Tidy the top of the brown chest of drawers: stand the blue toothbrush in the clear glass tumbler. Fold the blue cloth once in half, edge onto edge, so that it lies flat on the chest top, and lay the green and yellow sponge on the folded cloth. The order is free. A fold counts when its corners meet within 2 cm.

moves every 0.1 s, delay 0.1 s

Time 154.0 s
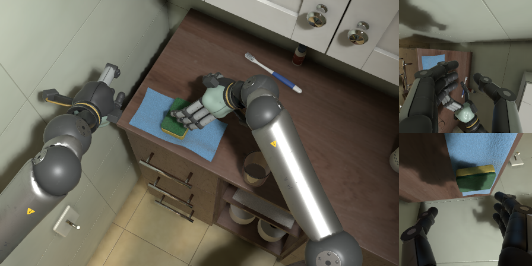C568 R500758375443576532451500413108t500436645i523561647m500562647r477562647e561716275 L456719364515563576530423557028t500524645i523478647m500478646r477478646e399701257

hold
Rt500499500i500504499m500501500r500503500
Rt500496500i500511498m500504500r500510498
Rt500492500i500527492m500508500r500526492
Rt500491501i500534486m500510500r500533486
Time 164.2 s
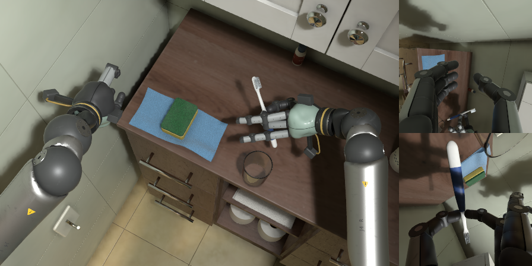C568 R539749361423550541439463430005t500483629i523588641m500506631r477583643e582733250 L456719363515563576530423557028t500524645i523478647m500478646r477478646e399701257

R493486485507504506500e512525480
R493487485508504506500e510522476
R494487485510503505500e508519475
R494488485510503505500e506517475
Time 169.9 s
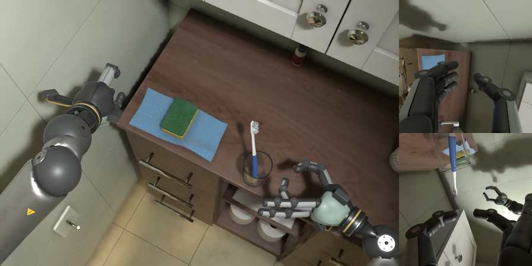C568 R554743322425507566434479428026t500477629i523602629m500521631r477603629e580757196 L456719363515563576530423557028t500524645i523478647m500478646r477478646e399701257

R505494494
hold
hold
hold
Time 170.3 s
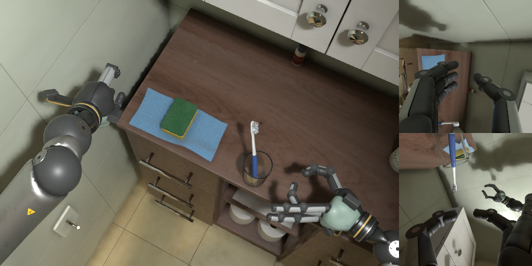C568 R556742320425507566434479428026t500477629i523602629m500521631r477603629e580757195 L456719363515563576530423557028t500524645i523478647m500478646r477478646e399701257

hold
hold
hold
hold
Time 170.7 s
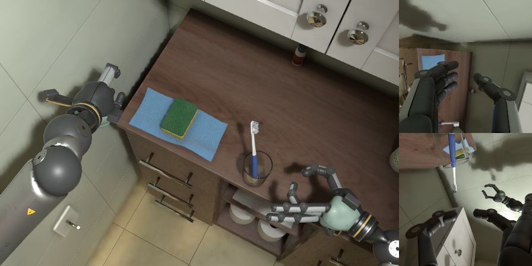C568 R556742320425507566434479428026t500477629i523602629m500521631r477603629e580757195 L456719363515563576530423557028t500524645i523478647m500478646r477478646e399701257

hold
hold
hold
hold
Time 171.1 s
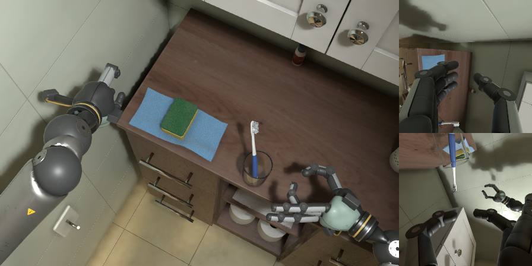C568 R556742320425507566434479428026t500477629i523602629m500521631r477603629e580757195 L456719363515563576530423557028t500524645i523478647m500478646r477478646e399701257

done
